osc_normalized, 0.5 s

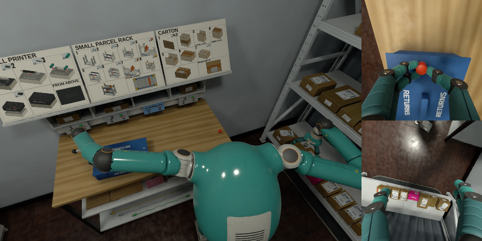R 199 -520 71, 0 0 -100, 87 50 0, 126, tips 0 -75 146, 12 74 147, -12 74 147. L 282 730 102, -2 0 -100, 99 12 -2, 12, tips 0 17 144, 12 -14 146, -12 -10 146. Base. Camera -365 265 1084, 67 -5 -74, -11 -99 -3

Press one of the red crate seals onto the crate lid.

[0.000, 0.000, 0.000, 0.000, 0.000, 0.000, -1.00, 0.000, 0.000, 0.000, 0.000, 0.000, 0.000, 0.000, 0.000, 0.000, 0.008, -0.003, -0.020, 0.000, 0.000, 0.000, 1.00, 0.000, 0.000, 0.000, 0.000, 0.000, 0.000, 0.000, 0.000, 0.000, 0.000, 0.000, 0.000]
